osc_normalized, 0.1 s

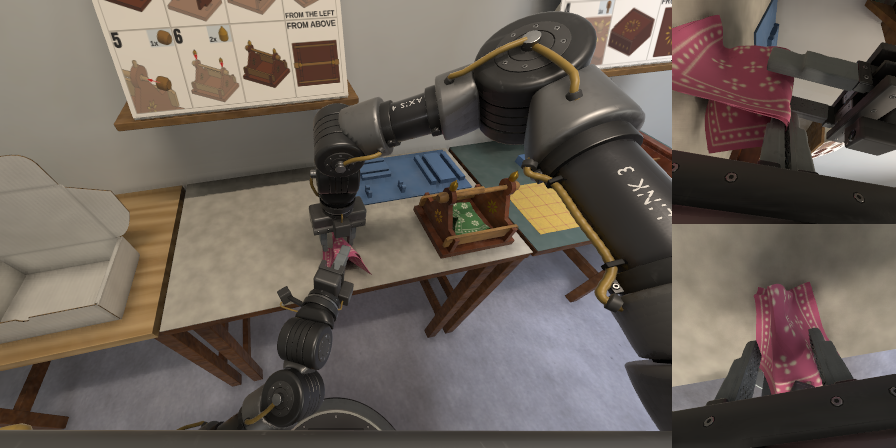R 501 -3 84, 0 0 -100, 25 -97 0, 50. L 463 -19 98, 94 -34 -9, 8 -3 100, 2. Base. Head 0 50. Camera 127 0 598, 64 0 -77, 0 -100 0

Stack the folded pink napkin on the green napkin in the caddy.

[0.002, 0.001, 0.004, 0.000, 0.000, 0.000, 0.23, 0.000, 0.000, 0.000, 0.000, 0.000, 0.000, 0.96, 0.000, 0.000, 0.000, 0.000, 0.000]
